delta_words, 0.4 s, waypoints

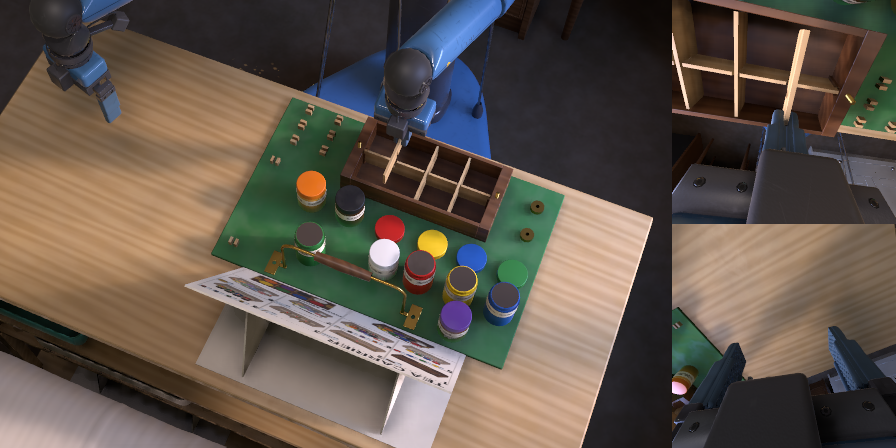R -411 1381 896, 0 100 0, -76 0 65, 94. L 116 1515 899, 3 100 8, -92 -1 39, 3. Base. Camera 1614, 0 90 43, 100 0 0

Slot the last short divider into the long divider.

R right 0 L left 3 down 9 near 5 tipnear 1 close 3 B500500500
